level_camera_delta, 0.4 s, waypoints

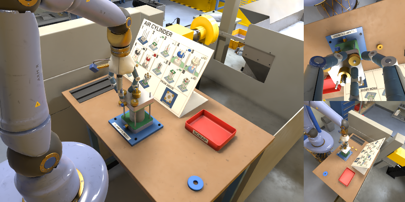R -90 482 640, 0 100 0, 8 0 100, 36, tips 0 -26 147, 22 12 147, -22 13 146. Base. Camera 646, 2 64 77, 100 -3 0

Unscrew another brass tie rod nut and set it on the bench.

R500500500500500500487t500506500i495497500m506497500 B500500500
